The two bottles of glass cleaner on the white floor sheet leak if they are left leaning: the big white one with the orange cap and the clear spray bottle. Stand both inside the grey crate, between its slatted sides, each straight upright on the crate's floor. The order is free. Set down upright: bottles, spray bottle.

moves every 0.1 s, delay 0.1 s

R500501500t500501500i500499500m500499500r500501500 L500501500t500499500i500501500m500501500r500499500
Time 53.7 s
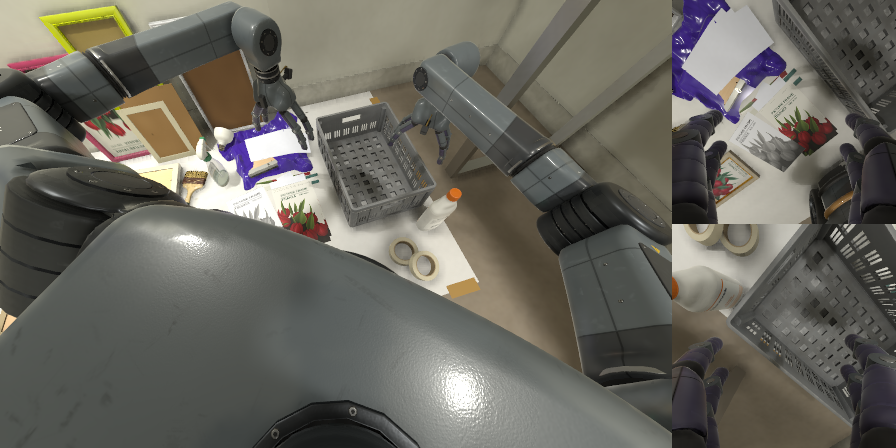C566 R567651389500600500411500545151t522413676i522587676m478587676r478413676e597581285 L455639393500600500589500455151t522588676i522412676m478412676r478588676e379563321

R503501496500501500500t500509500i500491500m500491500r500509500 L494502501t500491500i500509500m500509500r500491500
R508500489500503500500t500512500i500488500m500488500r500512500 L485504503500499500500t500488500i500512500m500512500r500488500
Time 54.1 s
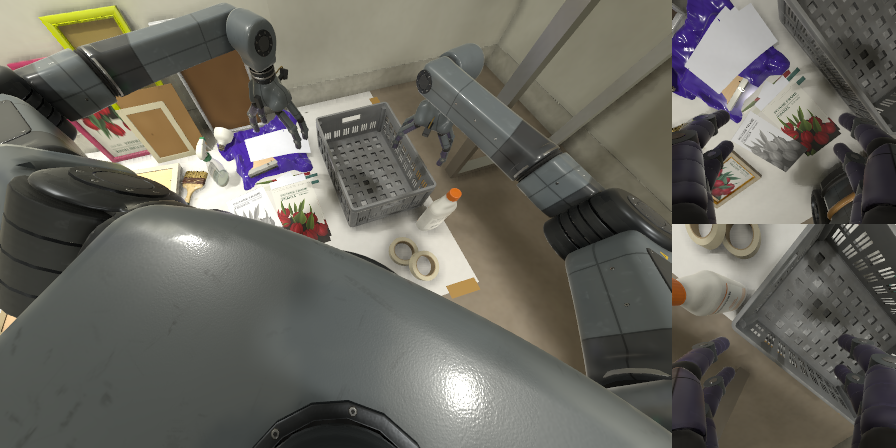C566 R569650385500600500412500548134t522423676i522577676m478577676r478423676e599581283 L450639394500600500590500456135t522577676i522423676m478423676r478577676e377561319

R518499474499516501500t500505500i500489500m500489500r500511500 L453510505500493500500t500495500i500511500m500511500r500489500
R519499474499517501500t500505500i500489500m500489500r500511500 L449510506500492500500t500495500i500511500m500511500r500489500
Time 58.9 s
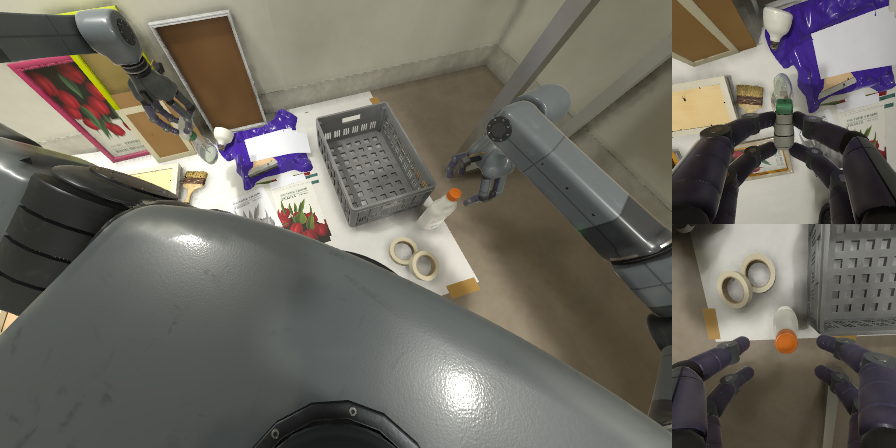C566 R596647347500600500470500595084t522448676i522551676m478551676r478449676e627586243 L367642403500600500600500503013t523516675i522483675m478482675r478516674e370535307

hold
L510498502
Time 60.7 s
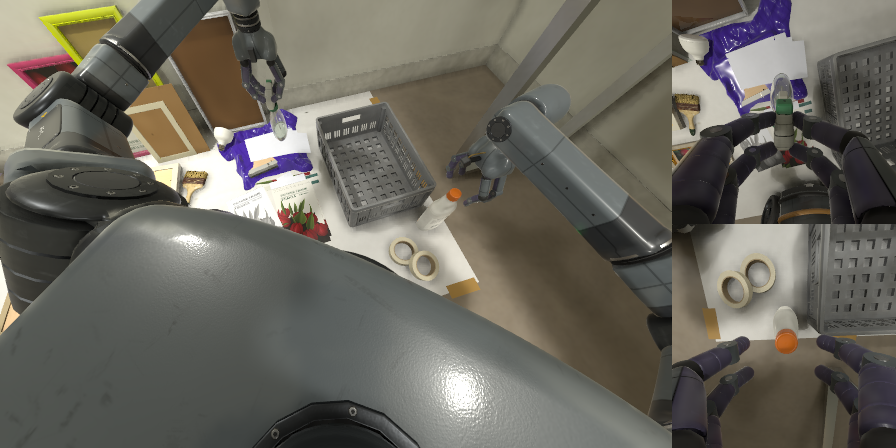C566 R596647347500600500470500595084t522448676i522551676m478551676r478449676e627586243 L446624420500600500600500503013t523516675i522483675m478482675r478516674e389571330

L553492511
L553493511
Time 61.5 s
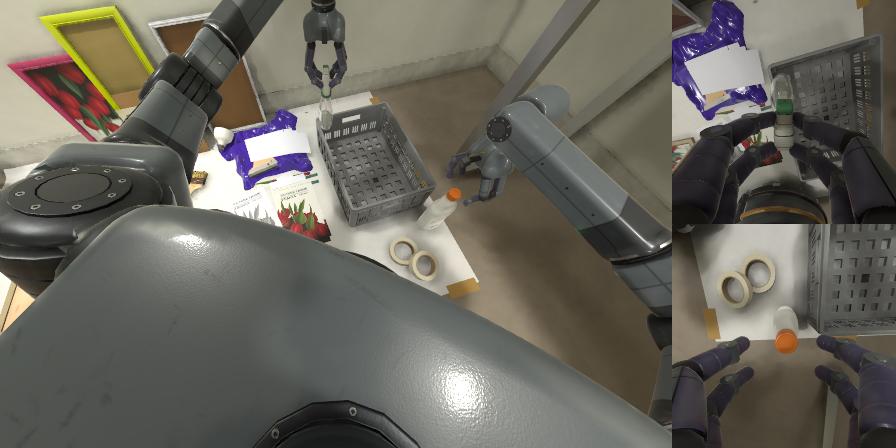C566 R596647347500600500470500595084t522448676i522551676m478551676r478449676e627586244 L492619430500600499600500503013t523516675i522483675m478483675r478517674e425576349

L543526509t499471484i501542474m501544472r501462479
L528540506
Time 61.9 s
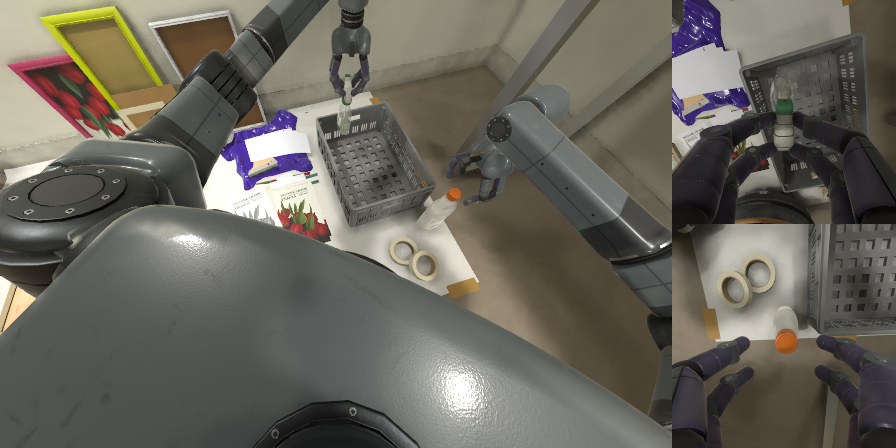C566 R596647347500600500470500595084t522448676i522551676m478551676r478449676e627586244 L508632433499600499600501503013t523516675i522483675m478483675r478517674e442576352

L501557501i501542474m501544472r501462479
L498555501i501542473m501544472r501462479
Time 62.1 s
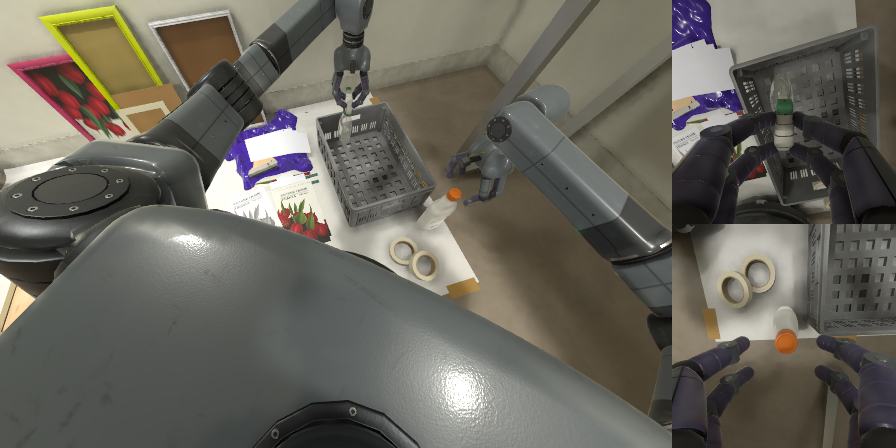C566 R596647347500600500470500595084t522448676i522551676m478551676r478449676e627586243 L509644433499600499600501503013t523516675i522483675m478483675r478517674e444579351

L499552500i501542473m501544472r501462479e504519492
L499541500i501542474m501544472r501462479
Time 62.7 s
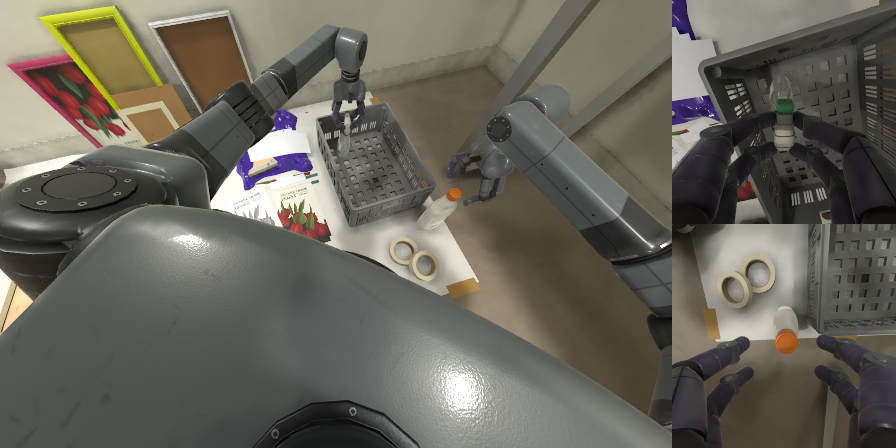C566 R596647347500600500470500595084t522448676i522551676m478551676r478449676e627586244 L509665433500600500600500503013t523516675i522484675m478483675r478517674e448586348

Li501542474m501543473r502462480
Li501542474m501543472r502462479
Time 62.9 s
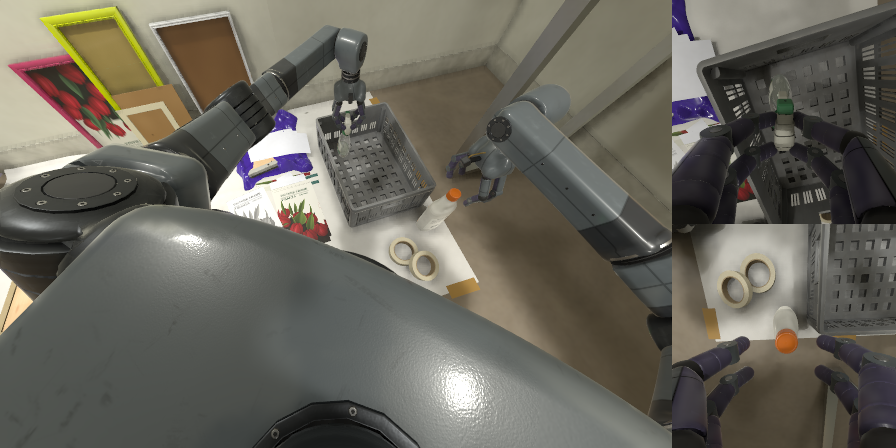C566 R596647347500600500470500595084t522448676i522551676m478551676r478449676e627586244 L509666434500600500600500503013t523516675i522484674m478483675r478517674e449586348

Li502542474m501543472r502462479
L498509500i502542475m502543473r502462480
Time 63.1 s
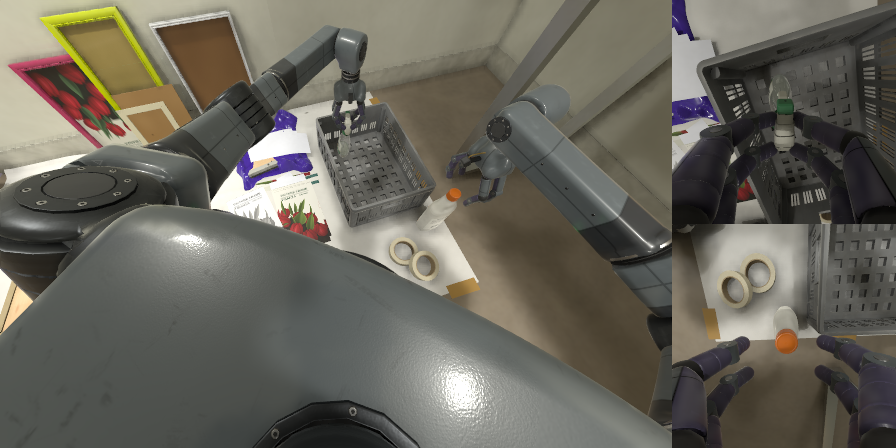C566 R596647347500600500470500595084t522448676i522551676m478551676r478449676e627586244 L509666434500600500600500503013t523516675i522484674m478483675r478517674e449586348

L498503500t498471483i502542474m502543473r502461479
L499497498499500500500i502542474m502543473r502461479
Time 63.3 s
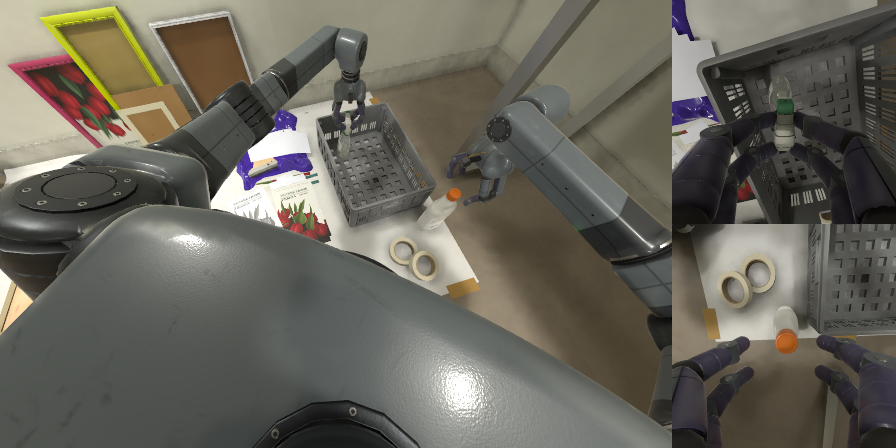C566 R596647347500600500470500595084t522448676i522551676m478551676r478449676e627586244 L509665434500600500600500503013t523516675i522484674m478483675r478517674e449586348

L502493495494500499500i502542474m502543473r502462479
L507491492489500498500t499470483i502541475m502543473r502461479
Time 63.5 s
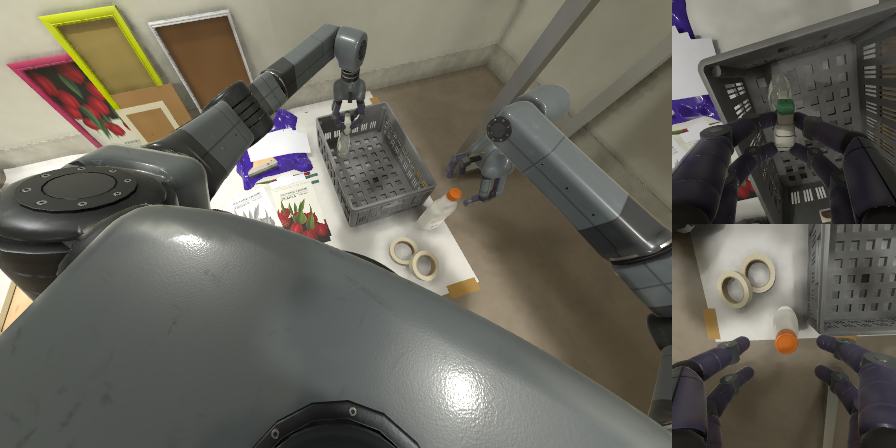C566 R596647347500600500470500595084t522448676i522551676m478551676r478449676e627586243 L509664432501600498600499503014t522517675i522484674m478483675r478517674e448586348

L510497489486500497500i502541475m502543473r502462479
L509503488486500497500i502541475m502543473r502462479
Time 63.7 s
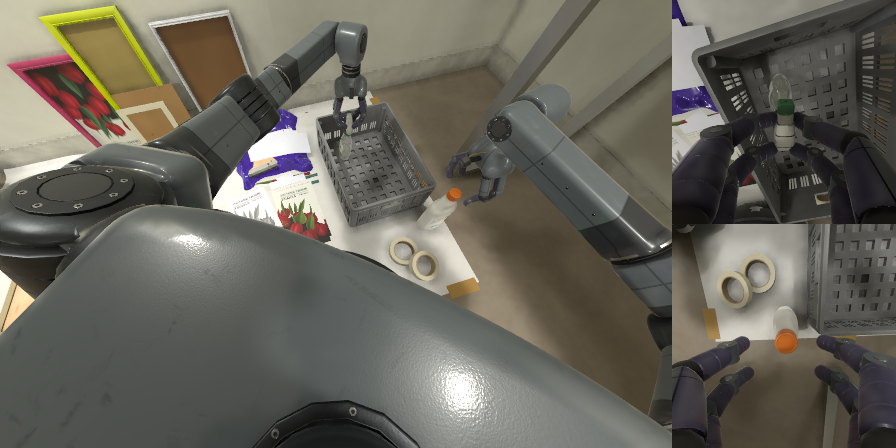C566 R596647347500600500470500595084t522448676i522551676m478551676r478449676e627586244 L511662430503599488600498503014t522517675i522484674m478483675r478517674e452584349

L506507492491500498500i502541475m502543473r502462479
L504510496496500499500i502541475m502543473r502462480
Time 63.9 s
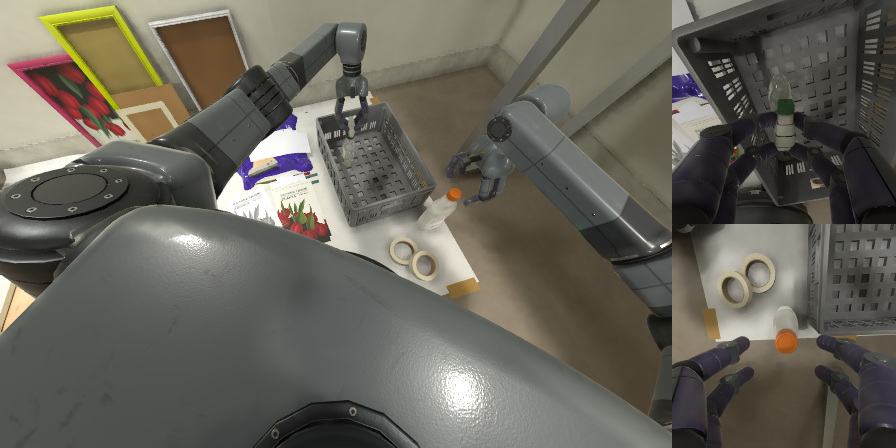C566 R596647347500600500470500595084t522448676i522551676m478551676r478449676e627586243 L513663427505598479600496504013t522517675i522484674m478483675r478517674e459581349

L501512499i502541475m502543473r502462480
L501510501i502541475m502543473r502462480
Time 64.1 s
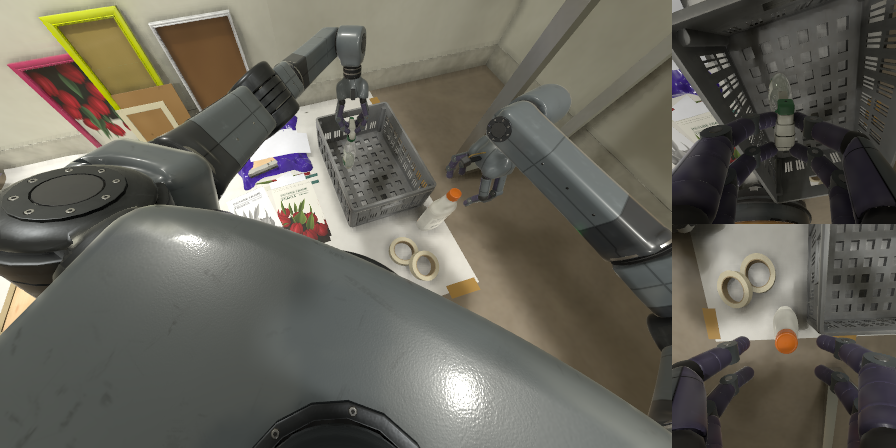C566 R596647347500600500470500595084t522448676i522551676m478551676r478449676e627586243 L513666426506597477600495504013t522517675i522484674m478483675r478517674e462579349

L500506502500500500500i502541475m502543473r502461479
Li502541475m502543473r502461479
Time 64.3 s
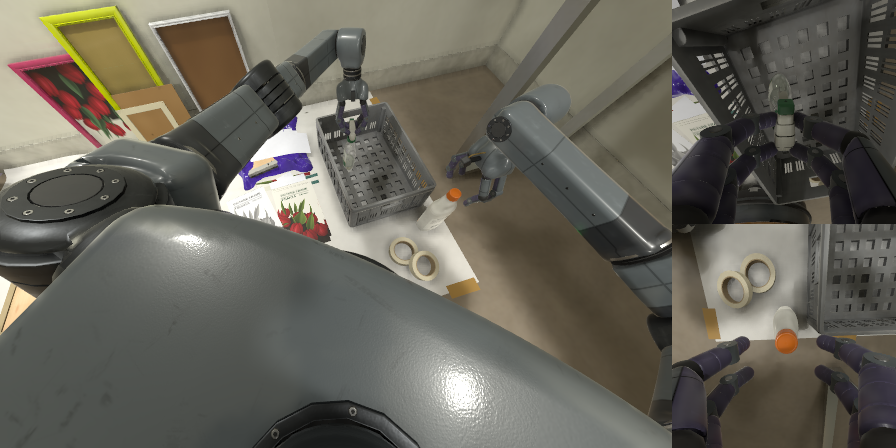C566 R596647347500600500470500595084t522448676i522551676m478551676r478449676e627586244 L513666427506597477600495504013t522517675i522484674m478483675r478517674e464578350

Li502541475m502543473r502461479
Li502541475m502543473r502461479
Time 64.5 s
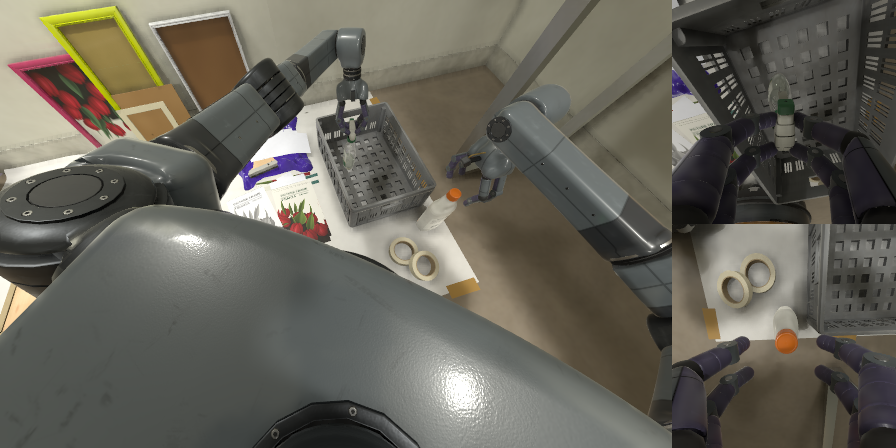C566 R596647347500600500470500595084t522448676i522551676m478551676r478449676e627586244 L513666427506597476600495504013t522517675i522484674m478483675r478517674e465578350

Lt499477488i501532483m501534482r501470486
Lt500492497i501512496m501512496r501489497
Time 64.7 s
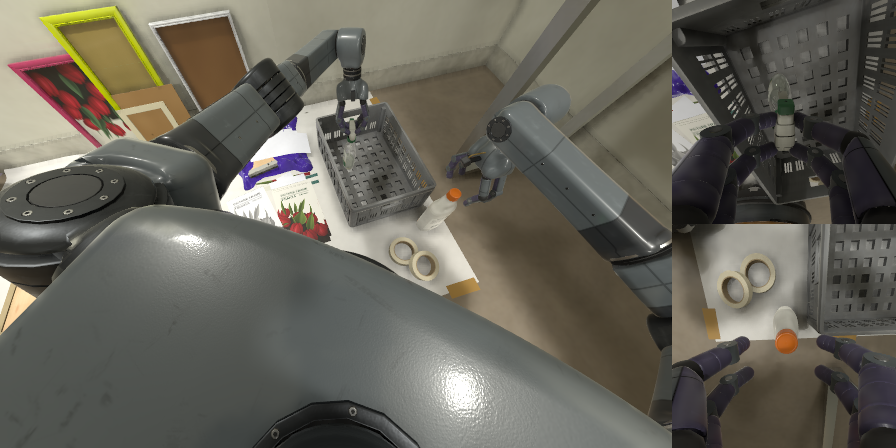C566 R596647347500600500470500595084t522448676i522551676m478551676r478449676e627586244 L513666427506597476600495504014t522517675i522484674m478483675r478517674e465578350

L500505500t500501500i500499500m500499500r500501500
Lt500502500i500498500m500498500r500501500
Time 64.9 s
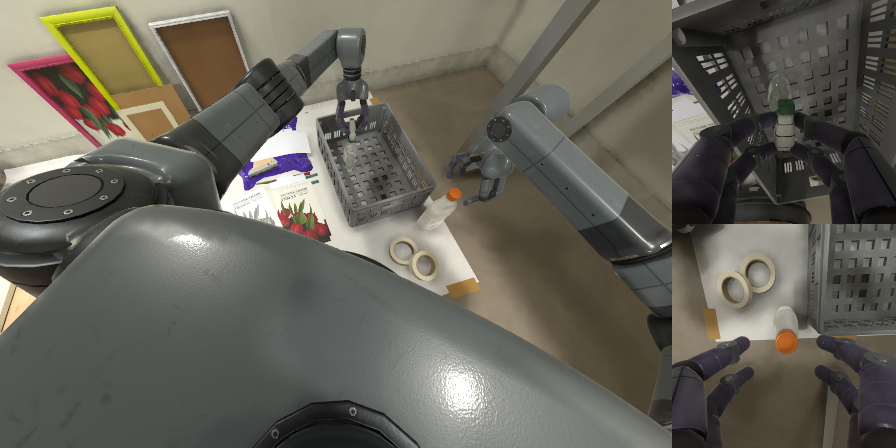C566 R596647347500600500470500595084t522448676i522551676m478551676r478449676e627586244 L513666427506597476600495504015t523518675i522484675m478482675r478518675e465578350

Lt500503500i500497500m500497500r500502500
Lt500503500i500497500m500497500r500503500
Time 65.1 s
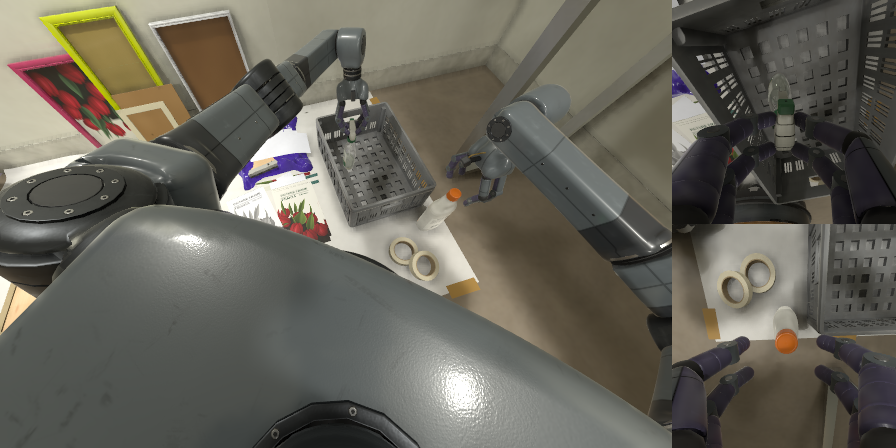C566 R596647347500600500470500595084t522448676i522551676m478551676r478449676e627586244 L513666426506597476600495504019t523520675i522482675m478481675r478519674e464578349

hold
Lr500503501
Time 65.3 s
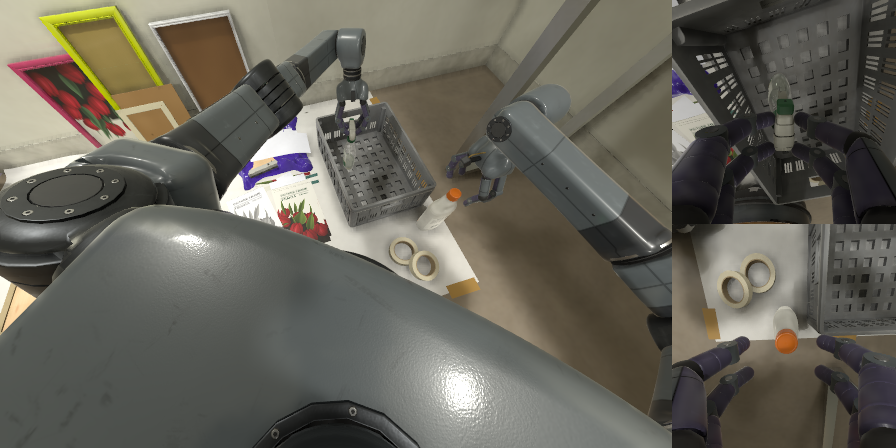C566 R596647347500600500470500595084t522448676i522551676m478551676r478449676e627586244 L513667426506597476600495504023t523522675i522480675m478479675r478521674e464578349

hold
L500501502r500499500
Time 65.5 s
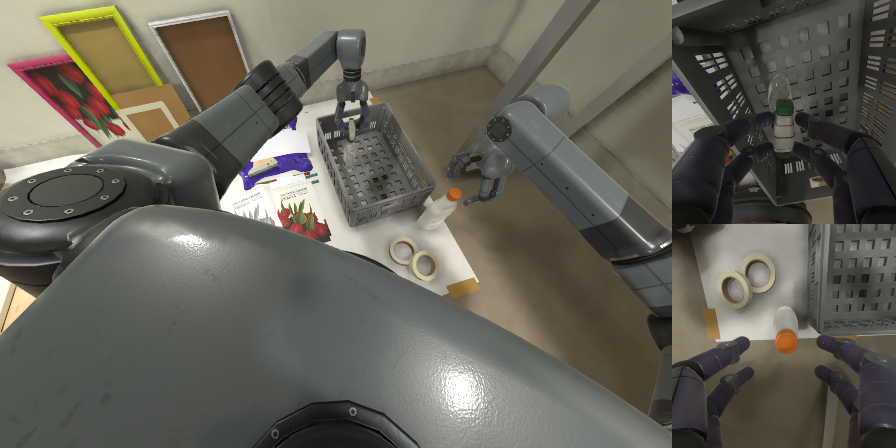C566 R596647347500600500470500595084t522448676i522551676m478551676r478449676e627586244 L513667426506597477600495504024t523522675i522479675m478478675r478522675e464578349

R499507501 L500495502t500509500i500489500m500490500r500509500
R497516502 L500485501t500517501i500482501m500483501r500516501
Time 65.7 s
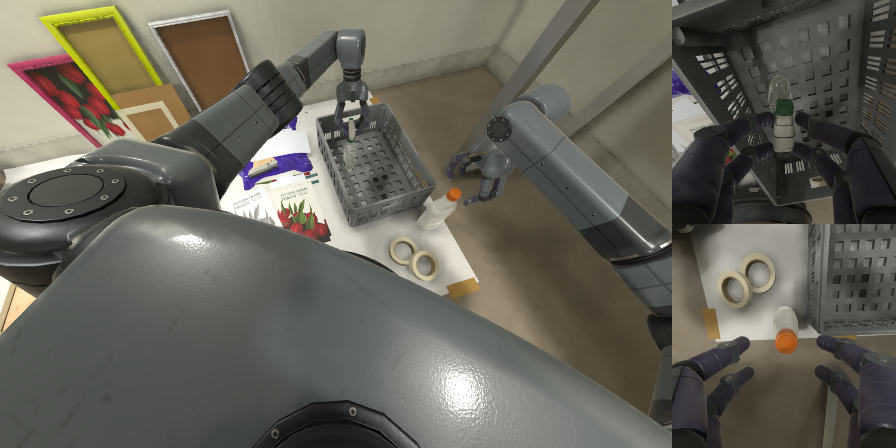C566 R596647347500600500470500595084t522448676i522551676m478551676r478449676e627586243 L513667426506597477600495504025t523523675i522479675m478477675r478522675e464578349

R496528502500499500500 L498473501r500516501
R497539502 L493462502
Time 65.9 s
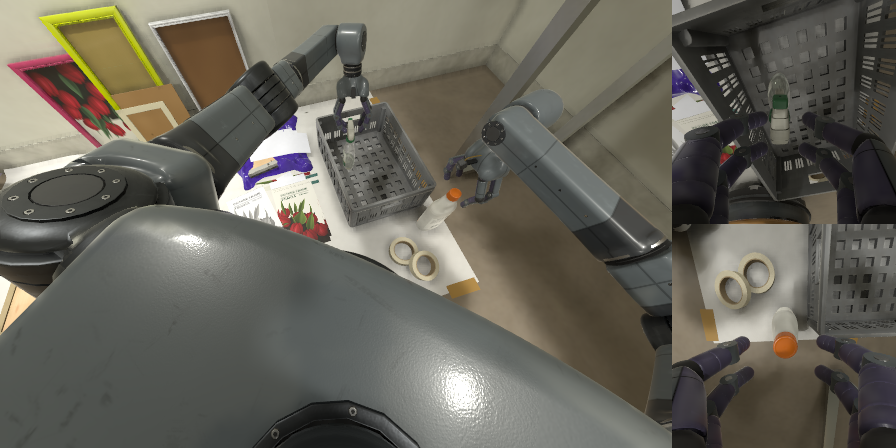C566 R595651347500600500470500595084t522448676i522551676m478551676r478449676e627587244 L513662426506597477600495504049t523535676i522467675m478466676r478533675e462579350

R498547500500498500500 L481461504502501500500
R499549500 L465469506505501501500i500498500
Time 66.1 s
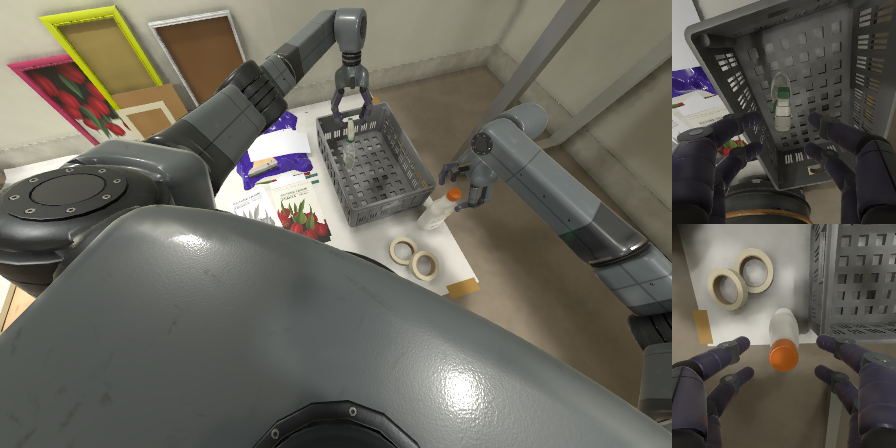C566 R595660348500600499469501595084t522448676i522551676m478551676r478449676e625589244 L511653427506597478600495503058t523539676i522462675m478462676r478538676e456579350

R500544500501499500500 L453479507506501502500m500499500
R500534500t500501500i500499500m500499500r500501500e496506499 L449484507506501502500e451505494
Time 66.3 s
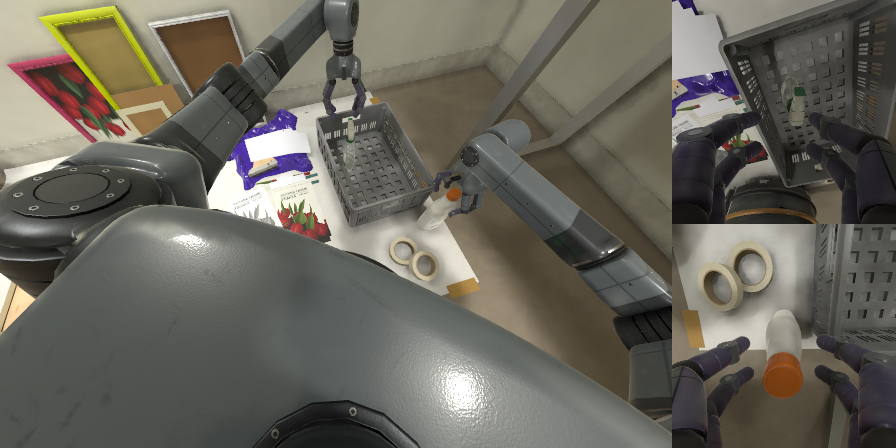C566 R595671347500600499468501595084t522448676i522551676m478551676r478449676e623593244 L502646428504598483600496502059t523539676i522461675m478461676r478539676e446580350

R500525500t500509500i500491500m500491500r500509500 L448486508506501502500e454503491
R500518500t500512500i500488500m500488500r500512500 L448487508507501502500e456499491
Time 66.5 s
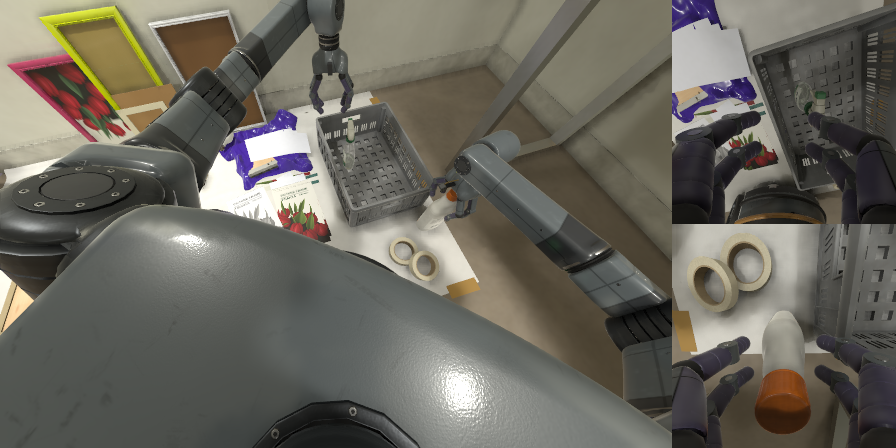C566 R595677348500600500467500595082t522449676i522550676m478550676r478449676e622594244 L491643430503599488600497501059t523539676i522461675m478461676r478539676e435581349

R500513500t500512500i500488500m500488500r500512500 L450486508507501502500
Rt500512500i500488500m500488500r500512500 L453487508506501501500
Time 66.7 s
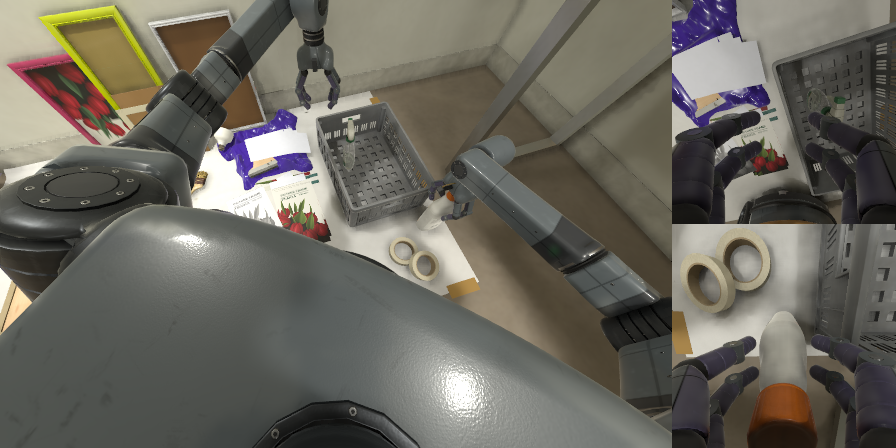C566 R594680348500600500467500595065t522458676i522542676m478542676r478458676e621595245 L479640432501600494600499500059t523539676i522461675m478461676r478539676e425581347

Rt500504500i500498500m500498500r500503500 L461490506504501501500
Rt500509498i500487497m500487497r500513497 L472493505
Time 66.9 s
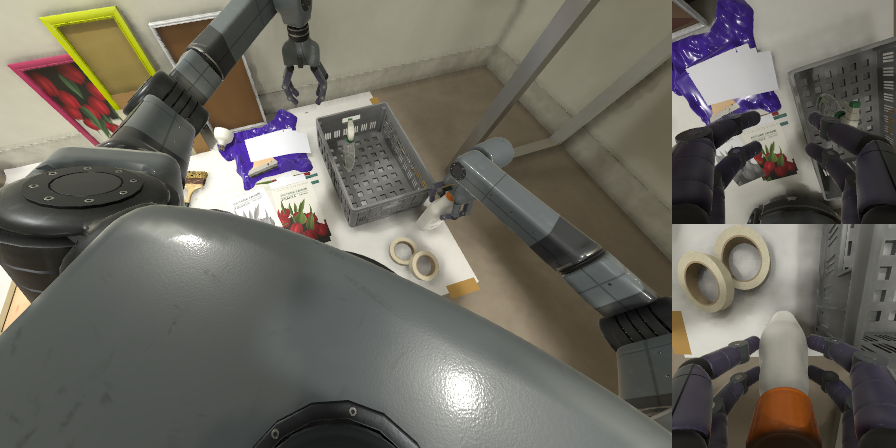C566 R595681348500600500468500595055t522463677i522537676m478537676r478463676e621596245 L469637434501600499600499500059t523539676i522461675m478461676r478539676e417580344

Rt500522493i500469490m500468490r500531490 L484497503501500501500
Rt500533487i500453479m500452479r500546480
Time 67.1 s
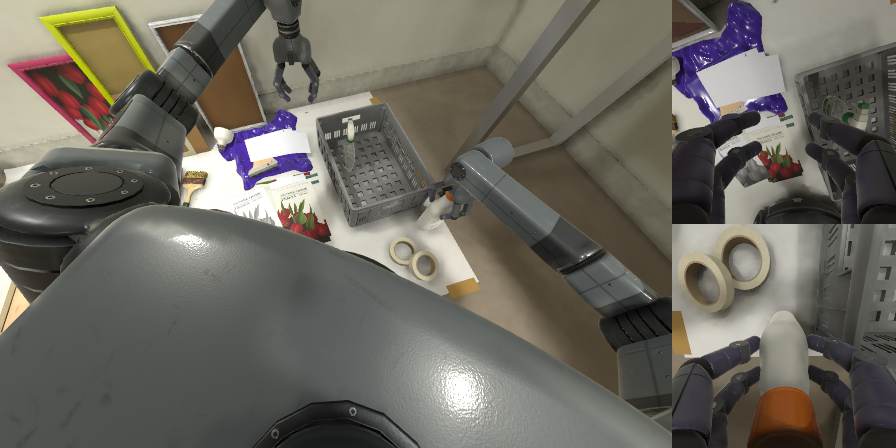C566 R595681348500600500468500595053t522464676i522536676m478536676r478464676e621596245 L464635435500600500600500499059t523539676i522461675m478461676r478539676e413579343

Rt500533487i500453479m500452479r500546480
Rm500453479
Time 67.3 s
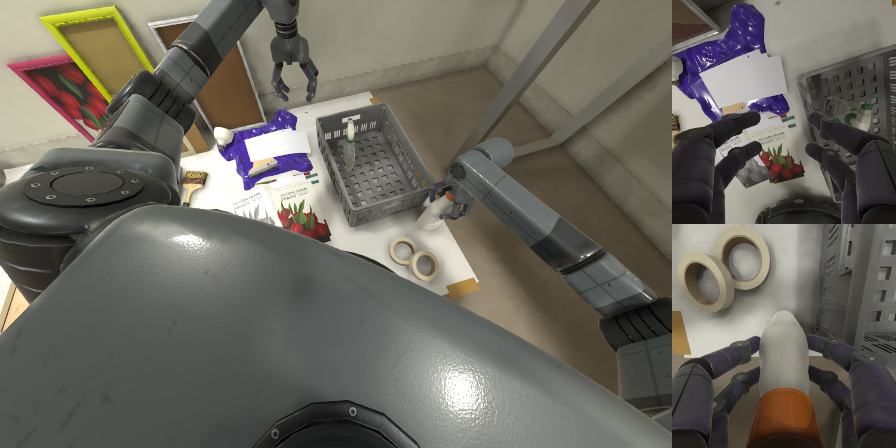C566 R595681348500600500468500595051t522465675i522535675m478535675r478465675e621596245 L463635434500600501600500499059t523539676i522461675m478461676r478539676e411578343

hold
L500501501
R500500500
R500499500
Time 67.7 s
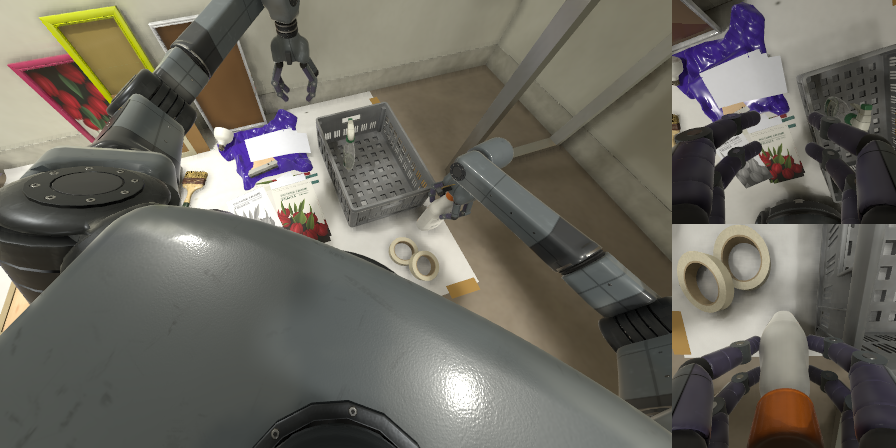C566 R595681348500600500468500595051t522465675i522535675m478535675r478466675e621596245 L463635435500600500600500499059t523539676i522461675m478461676r478539676e412578343

L500501500
hold
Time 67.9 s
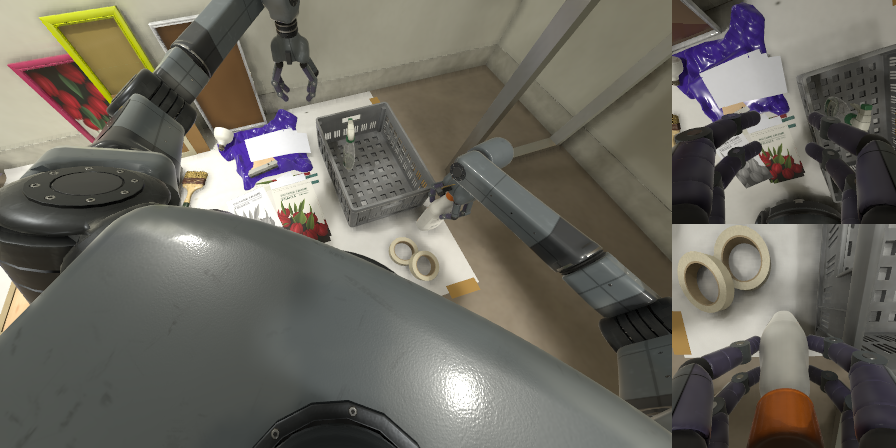C566 R595681347500600500468500595051t522465675i522535675m478535675r478466675e621596244 L463635435500600500600500499059t523539676i522461675m478461676r478539676e412578343

hold
R500499500
R500493500
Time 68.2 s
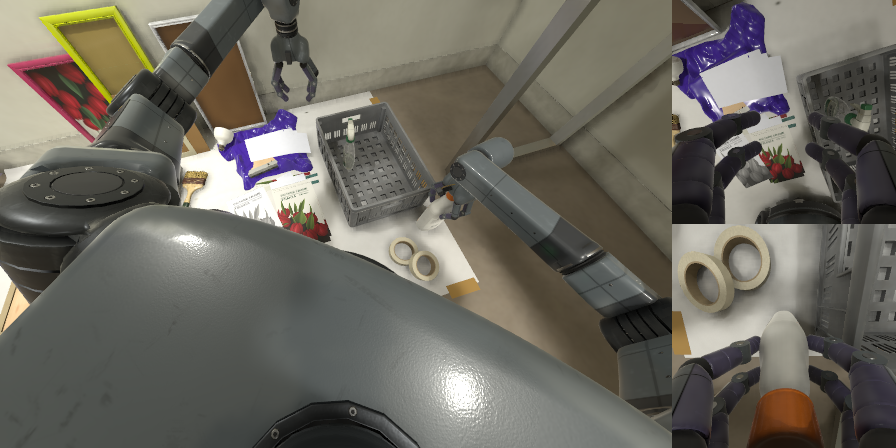C566 R595681347500600500468500595051t522465675i522535675m478535675r478466675e621596244 L463635435500600500600500499059t523539676i522461675m478461676r478539676e412578343

R500484501
R501472501
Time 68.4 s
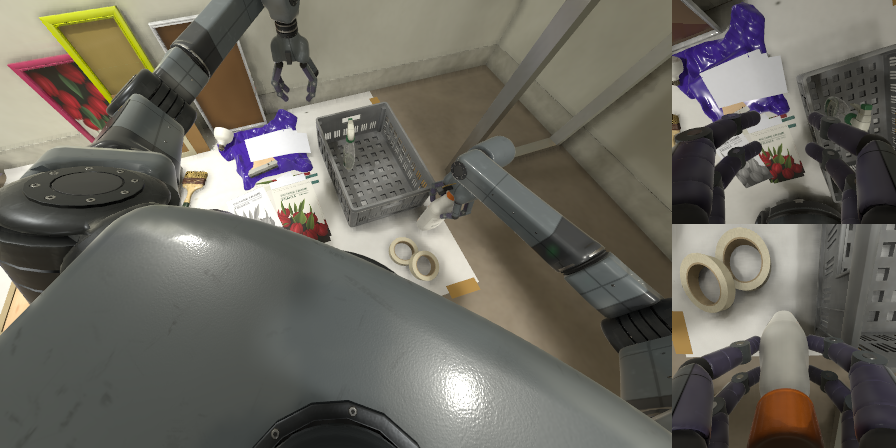C566 R595679347500600500468500595051t522465675i522535675m478535675r478466675e621595244 L463635435500600500600500499059t523539676i522461675m478461676r478539676e412578343

R500461501
R500452501
